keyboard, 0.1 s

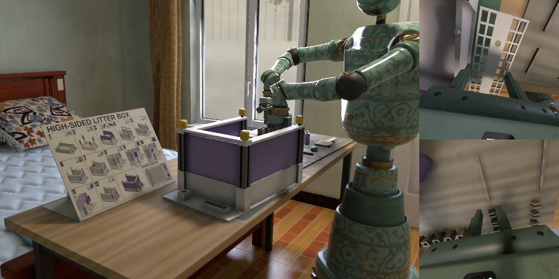R 290 352 1854, -1 100 0, -64 0 -77, 30. L 274 372 1468, -1 100 1, 64 0 77, 71. Base. Camera 1265, 0 23 97, 100 0 0

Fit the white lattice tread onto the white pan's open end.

L> a4 s6 e1 x10
